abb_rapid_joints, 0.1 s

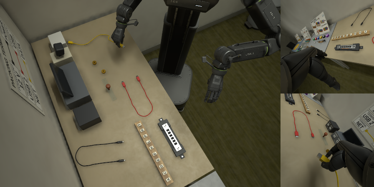R joints -56 -2 27 135 27 -46 -9, 188 -334 139, -1 0 -100, 97 -24 -1, 5, tips 13 27 104, 13 51 105, 5 38 53, -9 35 47, -18 35 43. L joints 32 55 -55 129 24 -78 64, 444 190 253, 0 0 -100, -100 0 0, 81, tips 13 10 103, 18 -89 104, 3 -89 105, -11 -90 102, -24 -88 86. Torso joints 865. Base. Camera 959 -38 1198, -41 -9 -91, -23 97 1
T_ROB_R: MoveAbsJ [-56.4,-1.7,27.3,134.9,27.2,-45.6,-9.3], vmax, fine, tool0;
T_ROB_R: g_MoveTo 5.1;
T_ROB_R: Set_thumb [12.6,26.6,104.4];
T_ROB_R: Set_index [13.0,51.0,105.1];
T_ROB_R: Set_middle [5.5,37.7,52.5];
T_ROB_R: Set_ring [-8.7,35.5,47.0];
T_ROB_R: Set_little [-18.1,35.0,42.7];
T_ROB_L: MoveAbsJ [31.9,54.8,-54.8,128.5,23.9,-78.3,63.7], vmax, fine, tool0;
T_ROB_L: g_MoveTo 80.6;
T_ROB_L: Set_thumb [12.6,10.3,103.3];
T_ROB_L: Set_index [17.7,-89.0,104.3];
T_ROB_L: Set_middle [3.3,-89.5,105.3];
T_ROB_L: Set_ring [-10.6,-90.1,102.1];
T_ROB_L: Set_little [-23.7,-87.8,85.8];
Set_torso [865.1];
Set_base [0.0,0.0,0.0];

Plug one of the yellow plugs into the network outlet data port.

T_ROB_R: MoveAbsJ [-52.4,-3.7,21.2,138.3,15.2,-50.2,-0.7], vmax, fine, tool0;
T_ROB_R: g_MoveTo 0.0;
T_ROB_R: Set_thumb [13.8,40.8,99.9];
T_ROB_R: Set_index [15.2,38.3,100.4];
T_ROB_R: Set_middle [5.5,37.8,52.4];
T_ROB_R: Set_ring [-8.8,35.7,46.8];
T_ROB_R: Set_little [-17.8,35.0,42.6];
T_ROB_L: MoveAbsJ [32.0,54.9,-54.8,128.6,24.0,-78.4,63.6], vmax, fine, tool0;
Set_base [0.1,-0.1,0.0];
